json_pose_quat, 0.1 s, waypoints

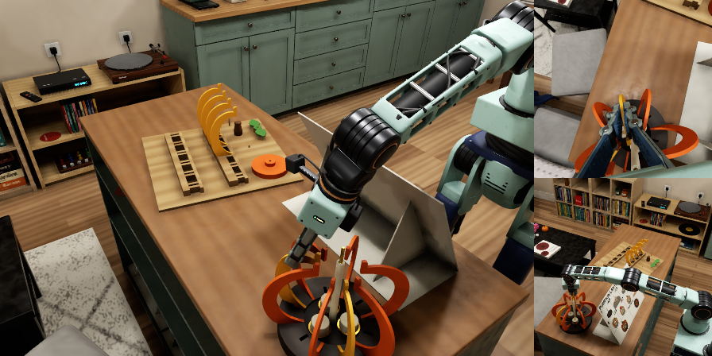R 760 18 168, 17 -28 -94, -86 -52 0, 5. Base. Camera 1094 435 716, -44 -68 -58, -84 54 0
{"arm": {"position": [0.760, 0.018, 0.168], "rotation": [0.084, 0.859, -0.484, 0.144], "gripper": 0.005}, "base": [0.000, 0.000, 0.000]}

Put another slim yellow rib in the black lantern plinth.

{"arm": {"position": [0.760, 0.018, 0.163], "gripper": 0.000}}
